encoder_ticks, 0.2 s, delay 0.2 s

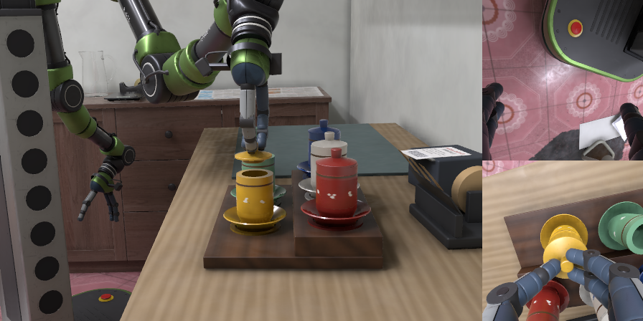R joints 96 36 86 -27 -92 -144, -34 -824 939, 0 1 -100, 77 64 0, 5, tips 0 -10 146, 12 12 146, -12 12 146. L joints 20 0 52 -4 -109 -6, 217 278 485, -28 -10 -95, -93 -23 30, 126, tips 0 75 145, 12 -74 147, -12 -74 147. Torso joints 549. Base. Camera -596 -1468 1114, 62 75 -23, 76 -65 -3
3143,2460,3031,1746,1006,407,5,0,-10,146,12,12,146,-12,12,146,2279,2045,2644,2003,803,1981,126,0,75,145,12,-74,147,-12,-74,147,549,0,0,2048

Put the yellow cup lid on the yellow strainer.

3144,2441,3012,1748,1044,427,0,0,-6,144,12,8,145,-12,8,145,2280,2045,2644,2003,803,1981,126,0,75,145,12,-74,147,-12,-74,147,549,0,0,2048
